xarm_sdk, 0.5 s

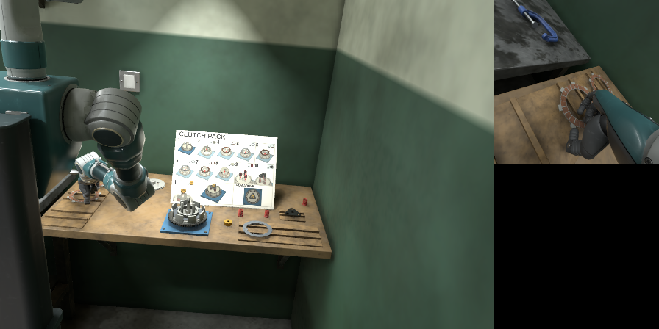R 590 131 10, 0 -1 -100, 90 44 0, 17, tips 17 25 107, 17 69 108, 7 43 74, -10 41 66, -22 39 59. Base. Camera -722 -429 757, 92 -3 -38, 0 -100 9
arm.set_servo_cartesian([589.7, 130.9, 10.3, 180.0, 0.6, 115.8])
arm.set_gripper_position(149)
arm.move_thumb(16.8, 24.5, 106.7)
arm.move_index(17.2, 69.4, 107.9)
arm.move_middle(6.5, 43.3, 74.1)
arm.move_ring(-9.8, 40.5, 66.1)
arm.move_little(-21.5, 39.1, 59.3)
base.move(0.0, 0.0, 0.0)

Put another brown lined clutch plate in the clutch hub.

arm.set_servo_cartesian([589.6, 131.4, 1.9, 180.0, 0.6, 116.0])
arm.set_gripper_position(140)
arm.move_thumb(17.3, 26.0, 106.7)
arm.move_index(17.3, 67.9, 108.0)
arm.move_middle(6.7, 43.2, 74.2)
arm.move_ring(-9.9, 40.6, 66.1)
arm.move_little(-21.4, 39.1, 59.2)
base.move(0.0, 0.1, 0.0)
